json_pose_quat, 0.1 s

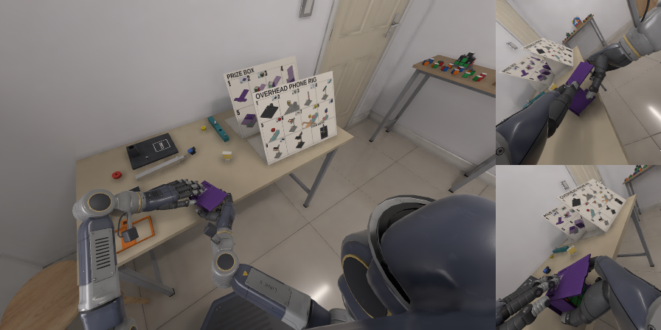R 452 -21 41, 84 44 -31, 46 -89 0, 80, tips 15 -1 125, 24 94 126, 7 95 125, -10 40 66, -21 39 60. L 463 83 36, 7 -17 -98, -30 94 -18, 30, tips 55 -104 74, 27 -144 96, 4 -154 101, -18 -145 97, -40 -123 85. Base. Camera 105 -28 603, 61 -24 -75, -36 -93 0
{"right": {"position": [0.452, -0.021, 0.041], "rotation": [0.140, -0.787, -0.190, -0.571], "gripper": 0.080, "thumb": [0.015, -0.001, 0.125], "index": [0.024, 0.094, 0.126], "middle": [0.007, 0.095, 0.125], "ring": [-0.010, 0.040, 0.066], "little": [-0.021, 0.039, 0.060]}, "left": {"position": [0.463, 0.083, 0.036], "rotation": [0.021, -0.154, 0.984, -0.090], "gripper": 0.030, "thumb": [0.055, -0.104, 0.074], "index": [0.027, -0.144, 0.096], "middle": [0.004, -0.154, 0.101], "ring": [-0.018, -0.145, 0.097], "little": [-0.040, -0.123, 0.085]}, "base": [0.000, 0.000, 0.000]}

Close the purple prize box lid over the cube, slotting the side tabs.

{"right": {"position": [0.417, -0.042, 0.044], "rotation": [0.138, -0.789, -0.192, -0.567], "gripper": 0.079, "thumb": [0.015, 0.000, 0.125], "index": [0.024, 0.095, 0.125], "middle": [0.007, 0.094, 0.125], "ring": [-0.010, 0.040, 0.065], "little": [-0.021, 0.039, 0.059]}, "left": {"position": [0.461, 0.086, 0.036], "rotation": [0.061, -0.166, 0.982, -0.068], "gripper": 0.028, "index": [0.026, -0.141, 0.099], "middle": [0.005, -0.152, 0.103], "ring": [-0.018, -0.144, 0.097], "little": [-0.039, -0.122, 0.086]}}
